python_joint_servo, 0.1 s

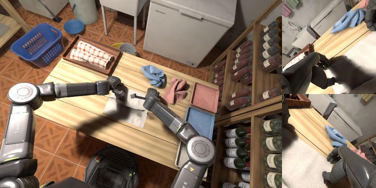R joints 97 17 -121 79 62 -47 77, 594 -58 20, -2 -1 -100, 100 8 -3, 40, tips 15 19 125, 21 75 126, 4 74 125, -13 75 121, -28 77 109. L joints 88 36 -106 89 51 -54 69, 581 167 20, -1 1 -100, -100 2 1, 41, tips 15 -19 125, 21 -75 125, 4 -75 125, -12 -74 122, -28 -77 109. Torso joints 330. Base. Camera 251 -48 858, 39 5 -92, 34 -93 9
right.servo_j([1.690, 0.290, -2.109, 1.380, 1.090, -0.823, 1.340])
right.gripper.move(0.040)
right.move_thumb(0.015, 0.019, 0.125)
right.move_index(0.021, 0.075, 0.126)
right.move_middle(0.004, 0.074, 0.125)
right.move_ring(-0.013, 0.075, 0.121)
right.move_little(-0.028, 0.077, 0.109)
left.servo_j([1.531, 0.635, -1.843, 1.561, 0.897, -0.951, 1.213])
left.gripper.move(0.041)
left.move_thumb(0.015, -0.019, 0.125)
left.move_index(0.021, -0.075, 0.125)
left.move_middle(0.004, -0.075, 0.125)
left.move_ring(-0.012, -0.074, 0.122)
left.move_little(-0.028, -0.077, 0.109)
torso.move(0.330)
base.move(0.000, 0.000, 0.000)

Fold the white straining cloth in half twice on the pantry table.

right.servo_j([1.676, 0.288, -2.111, 1.377, 1.067, -0.818, 1.357])
right.gripper.move(0.041)
right.move_thumb(0.015, 0.019, 0.124)
left.servo_j([1.517, 0.632, -1.844, 1.555, 0.883, -0.945, 1.221])
left.move_thumb(0.015, -0.018, 0.124)
left.move_middle(0.004, -0.074, 0.125)
